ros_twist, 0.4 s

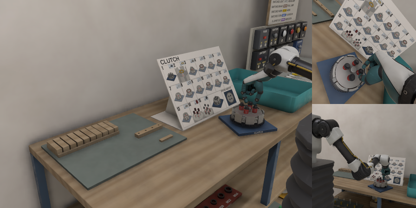R 505 -415 97, 0 0 -100, 99 11 0, 10, tips 15 29 125, 15 64 125, 7 43 74, -10 40 66, -21 39 59. Base. Camera -14 593 512, 68 -63 -37, -68 -73 -1

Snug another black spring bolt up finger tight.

twist: {linear: {x: 0.000, y: -0.001, z: -0.004}, angular: {x: 0.00, y: 0.00, z: 0.21}}
gripper: {position: 0.001}
thumb: {thumb_x: 0.000, thumb_y: 0.014, thumb_z: 0.001}
index: {index_x: 0.000, index_y: -0.011, index_z: 0.000}
middle: {middle_x: 0.000, middle_y: 0.000, middle_z: 0.000}
ring: {ring_x: 0.000, ring_y: 0.000, ring_z: 0.000}
little: {little_x: 0.000, little_y: 0.000, little_z: 0.000}
cmd_vel: {linear: {x: 0.000, y: 0.000}, angular: {z: 0.000}}
